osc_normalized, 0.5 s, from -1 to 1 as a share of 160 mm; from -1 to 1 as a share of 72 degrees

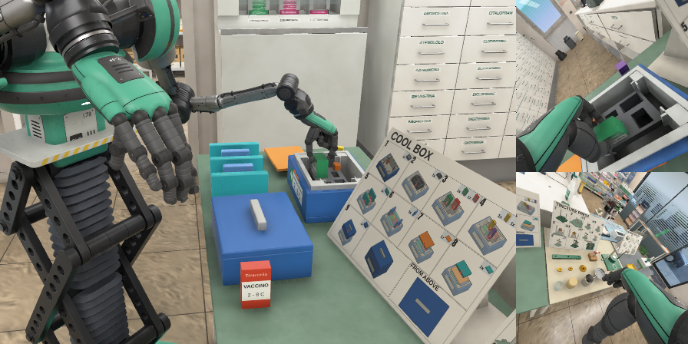R 529 -250 400, 1 0 -100, 100 0 1, 96, tips 15 -12 123, 21 106 124, 4 106 125, -13 107 122, -28 104 102. L 340 524 112, -2 -3 -100, -72 -70 3, 19, tips 15 -22 124, 15 -67 126, 7 -45 63, -10 -43 56, -22 -42 51. Base. Camera 922 -587 630, -53 74 -41, 81 59 1

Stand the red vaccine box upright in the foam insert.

[0.000, 0.000, 0.000, 0.000, 0.000, 0.000, -1.00, 0.000, 0.000, 0.000, 0.000, 0.000, 0.000, 0.000, 0.000, 0.000, 0.000, 0.000, 0.000, 0.000, 0.000, 0.000, 0.030, -0.098, 0.179, 0.000, 0.000, -0.044, 0.50, -0.001, 0.020, 0.001, -0.001, -0.039, 0.001, 0.000, 0.014, 0.054, 0.001, 0.006, 0.023, 0.000, 0.010, 0.034, 0.000, 0.000, 0.000]
